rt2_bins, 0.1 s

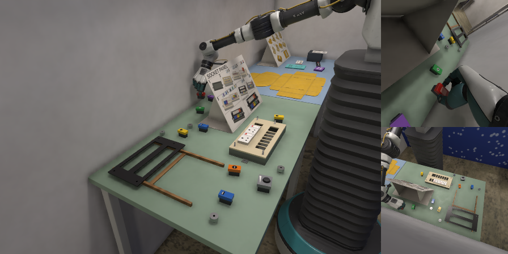R 135 -780 87, -2 -23 -97, 96 28 -9, 11, tips 15 28 124, 17 62 126, 6 45 63, -10 42 56, -22 42 51. Base. Camera 1180 21 599, -67 -57 -48, -63 77 -4

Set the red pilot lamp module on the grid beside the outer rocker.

0 128 128 128 128 128 128 255 128 128 128 128 128 128 128 128 128 128 128 128 128 128 128 128 128 128
